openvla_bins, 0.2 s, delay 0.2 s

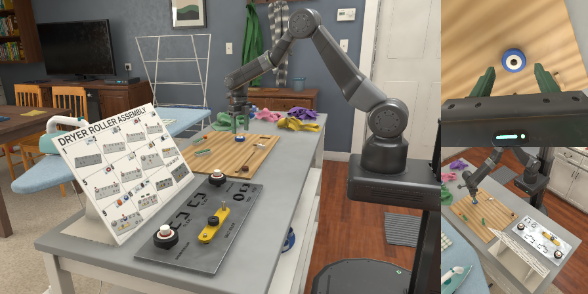R 90 -80 1501, 3 94 33, 76 -24 61, 66. Base. Camera 484, -4 -94 -33

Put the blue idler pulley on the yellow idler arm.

128 137 132 128 128 128 153 128 128 128
